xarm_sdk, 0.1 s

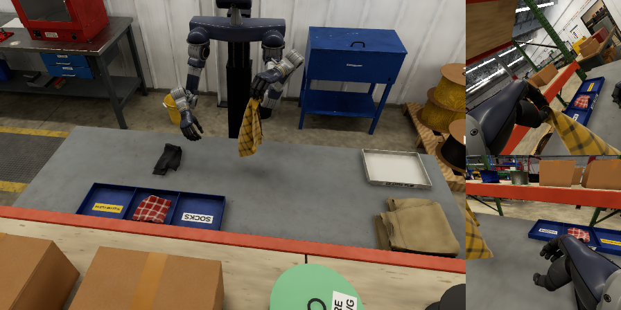R 562 -123 174, 14 59 -80, 99 -5 14, 40, tips 15 20 124, 21 74 125, 4 75 125, -13 75 122, -28 77 109. L 596 149 447, 43 -40 -81, -59 55 -59, 0, tips 16 -42 122, 21 -57 125, 4 -57 124, -13 -54 122, -27 -55 110. Base. Camera 1714 217 1183, -71 -11 -70, -13 99 -2
right.set_servo_cartesian([562.3, -122.7, 174.4, 170.3, -35.9, 93.0])
right.set_gripper_position(354)
right.move_thumb(14.7, 19.5, 124.2)
right.move_index(20.8, 74.5, 125.4)
right.move_middle(4.0, 74.5, 125.3)
right.move_ring(-12.7, 74.5, 121.8)
right.move_little(-27.8, 76.6, 109.4)
left.set_servo_cartesian([596.5, 149.2, 447.3, -143.9, -0.1, -133.0])
left.set_gripper_position(0)
left.move_thumb(15.6, -42.2, 122.2)
left.move_index(20.7, -56.5, 124.7)
left.move_middle(3.9, -57.5, 124.0)
left.move_ring(-12.5, -53.8, 121.8)
left.move_little(-27.2, -55.5, 109.6)
base.move(0.0, 0.0, 0.0)

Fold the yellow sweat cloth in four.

right.set_servo_cartesian([563.0, -108.8, 178.4, 171.0, -40.0, 92.6])
right.move_thumb(15.0, 19.6, 124.5)
right.move_index(20.7, 74.7, 125.4)
right.move_middle(3.7, 74.9, 125.7)
right.move_ring(-12.7, 74.6, 121.7)
right.move_little(-27.8, 76.7, 109.4)
left.set_servo_cartesian([593.0, 153.3, 446.6, -143.9, -0.2, -138.0])
left.move_thumb(17.2, -52.3, 118.0)
left.move_index(20.0, -50.2, 122.1)
left.move_middle(4.0, -55.3, 123.1)
left.move_ring(-12.6, -54.6, 121.8)
left.move_little(-27.2, -55.4, 109.6)
base.move(0.3, 0.0, 0.0)
